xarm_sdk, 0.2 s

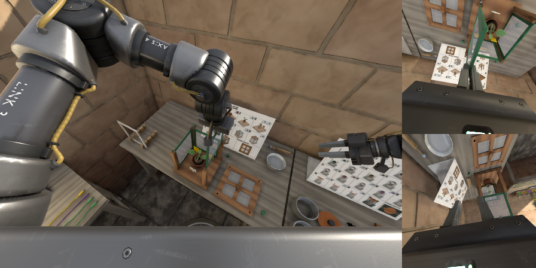R 407 -489 364, 35 62 -70, -87 50 1, 38. L 463 -66 413, 30 -17 -94, 50 87 0, 4. Base. Head 0 52. Camera 125 0 828, 62 0 -79, 0 -100 0
right.set_servo_cartesian([407.0, -489.3, 363.8, 179.6, 45.3, -120.2])
right.set_gripper_position(297)
left.set_servo_cartesian([463.2, -66.1, 412.6, -179.8, 20.0, 150.4])
left.set_gripper_position(32)
base.move(0.0, 0.0, 0.0)
head.move(0.0, 51.9)

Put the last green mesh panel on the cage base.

right.set_servo_cartesian([407.0, -489.2, 363.8, 179.5, 45.3, -120.2])
left.set_servo_cartesian([461.6, -65.8, 385.8, -179.8, 20.0, 150.4])
left.set_gripper_position(1)
base.move(-0.3, 0.0, 0.0)
